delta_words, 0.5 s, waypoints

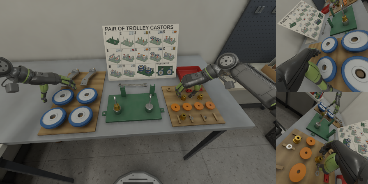R 240 457 387, -3 100 0, -99 -3 10, 37, tips 15 21 124, 23 73 125, 6 73 125, -10 40 66, -21 39 60. L -372 426 369, -1 100 1, -78 0 -63, 96, tips 15 19 119, 21 -113 120, 4 -113 121, -13 -114 118, -28 -111 98. Base. Head 0 48. Camera 488, 0 75 67, 100 0 0

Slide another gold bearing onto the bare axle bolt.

R left 1 down 7 tipaway 0 close 7t500505500i500495500m500495500l500500500 L right 0t500500500i500500500m500500500r500499499l500500500 B500500500 E501499
